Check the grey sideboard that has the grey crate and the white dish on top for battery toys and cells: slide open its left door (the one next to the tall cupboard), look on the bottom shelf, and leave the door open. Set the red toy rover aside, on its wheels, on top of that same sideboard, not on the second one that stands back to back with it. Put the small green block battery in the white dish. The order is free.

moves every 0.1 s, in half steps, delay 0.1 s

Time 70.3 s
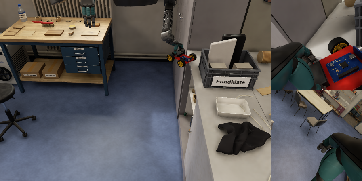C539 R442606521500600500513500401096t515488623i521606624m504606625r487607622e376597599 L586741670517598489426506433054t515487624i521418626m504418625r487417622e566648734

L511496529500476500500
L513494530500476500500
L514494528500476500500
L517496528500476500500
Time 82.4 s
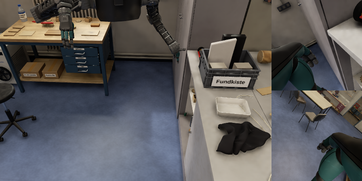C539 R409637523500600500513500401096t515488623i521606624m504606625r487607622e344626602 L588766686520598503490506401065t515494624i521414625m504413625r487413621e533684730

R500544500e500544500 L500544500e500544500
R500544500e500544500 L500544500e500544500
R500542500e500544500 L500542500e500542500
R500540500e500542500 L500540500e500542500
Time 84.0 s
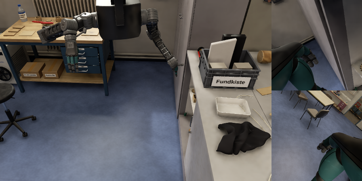C539 R409674523500600500513500401096t515488623i521606624m504606625r487607622e344663602 L588803687520598503490506401065t515494624i521414625m504413625r487413621e533721730

R500544500e500544500 L500544500e500544500
R500542500e500544500 L500542500e500544500
R500542500e500544500 L500542500e500544500
R500542500e500544500 L500542500e500544500
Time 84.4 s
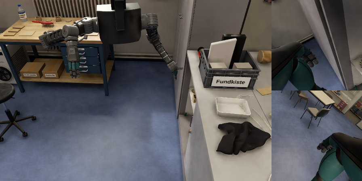C539 R409683523500600500513500401096t515488623i521606624m504606625r487607622e344672602 L588812687520598503490506401065t515494624i521414625m504413625r487413621e533730730

R500544500e500544500 L500544500e500544500
R500546500e500544500 L500546500e500544500
R500546500e500544500 L500546500e500544500
R500542500e500544500 L500542500e500544500
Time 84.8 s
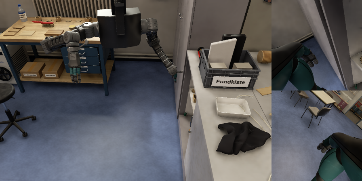C539 R409693523500600500513500401096t515488623i521606624m504606625r487607622e344682602 L588822687520598503490506401065t515494624i521414625m504413625r487413621e533739730

R500542500e500544500 L501542498e500544500
R500540500e501542498 L500540500e500542500
R500538500e501540498 L500536500e501540503
R500530500e504538497 L500530500e502538505
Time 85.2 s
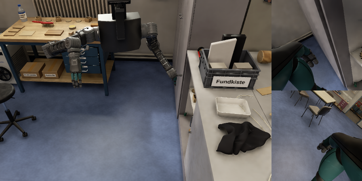C539 R409701523500600500513500401096t515488623i521606624m504606625r487607622e344691602 L588830686520598503490506401065t515494624i521414625m504413625r487413621e533749730

R500524500e502530496 L500524500e501530503
R500516500e501518498 L500516500e500518500
R500510500 L500510500e500508500
hold
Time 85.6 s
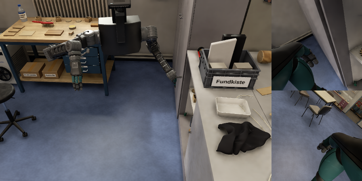C539 R409706523500600500513500401096t515488623i521606624m504606625r487607622e344697601 L588835686520598503490506401065t515494624i521414625m504413625r487413621e533755730

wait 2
L500502500
R500506500 L500506500
R500514500e500512500 L500514500e500512500
R500522500e500522500 L500522500e500522500
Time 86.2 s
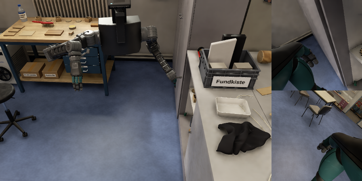C539 R409706523500600500513500401096t515488623i521606624m504606625r487607622e344698601 L588836686520598503490506401065t515494624i521414625m504413625r487413621e533755730

R500528500e501530498 L500528500e499530502
R500532500e501534498 L500532500e499534502
R500540500e500540500 L500540500e500540500
R500548500e499544502 L499548502e499544497
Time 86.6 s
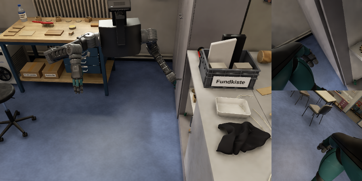C539 R409712523500600500513500401096t515488623i521606624m504606625r487607622e344704601 L588841686520598503490505401065t515494624i521414625m504413625r487413621e533761730

R500554500e496546503 L500554500e500546496
R500548500e499544502 L500548500e499544497
R500544500e500542500 L501544498e500542500
R500542500e500542500 L500542500e500542500
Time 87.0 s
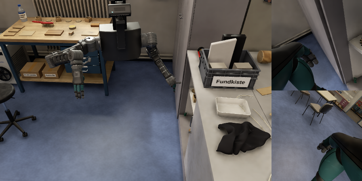C539 R409723523500600500513500401096t515488623i521606624m504606625r487607622e344713602 L588852686520598503490506401065t515494624i521414625m504413625r487413621e533770730

R500544500e500542500 L500542500e500542500
R500542500e500542500 L500542500e500542500
R500540500e500542500 L500540500e500542500
R500542500e500542500 L500542500e500542500
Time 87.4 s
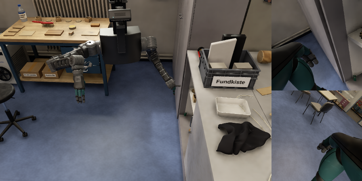C539 R409732523500600500513500401096t515488623i521606624m504606625r487607622e344722602 L588861687520598503490506401065t515494624i521414625m504413625r487413621e533779730

R500540500e500540500 L500540500e500542500
R500544500e500542500 L500544500e500542500
R500542500e500542500 L500542500e500542500
R500542500e500542500 L500542500e500542500
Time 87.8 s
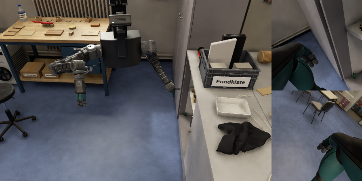C539 R409740523500600500513500401096t515488623i521606624m504606625r487607622e344731602 L588869687520598503490506401065t515494624i521414625m504413625r487413621e533788730

R500540500e500542500 L500540500e500542500
R500544500e500542500 L500544500e500542500
R500542500e500542500 L500542500e500542500
R500542500e500542500 L500542500e500542500
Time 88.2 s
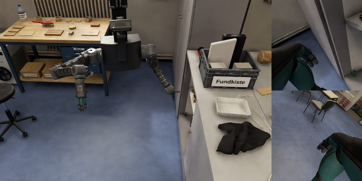C539 R409749523500600500513500401096t515488623i521606624m504606625r487607622e344740602 L588878687520598503490506401065t515494624i521414625m504413625r487413621e533797730

R500540500e501542498 L500540500e500542500
R500544500e500542500 L500544500e500542500
R500542500e500542500 L500542500e500542500
R500540500e500542500 L500540500e500542500
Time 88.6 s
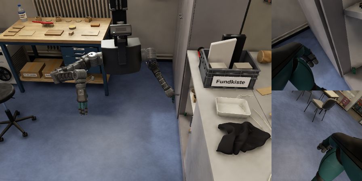C539 R409758523500600500513500401096t515488623i521606624m504606625r487607622e344749602 L588887687520598503490506401065t515494624i521414625m504413625r487413621e533806730

R500542500e500542500 L500542500e500542500
R500542500e500542500 L500542500e500542500
R500542500e500542500 L500542500e500542500
R500542500e500542500 L500542500e500542500
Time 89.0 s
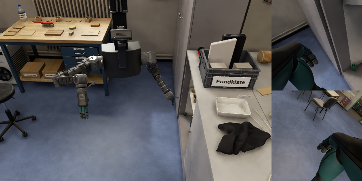C539 R409767523500600500513500401096t515488623i521606624m504606625r487607622e344757602 L588896686520598503490506401065t515494624i521414625m504413625r487413621e533815730

R500542500e500542500 L500542500e500542500
R500542500e500542500 L500540500e500542500
R500542500e500542500 L500542500e500542500
R500542500e500542500 L500542500e500542500
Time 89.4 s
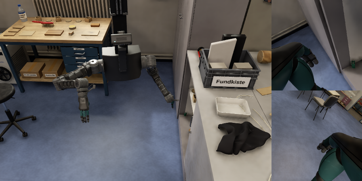C539 R409776523500600500513500401096t515488623i521606624m504606625r487607622e344766602 L588905686520598503490506401065t515494624i521414625m504413625r487413621e533824730

R500542500e500542500 L500542500e500542500
R500540500e500542500 L500540500e500542500
R500540500e500542500 L500542500e500542500
R500540500e500542500 L500542500e500542500
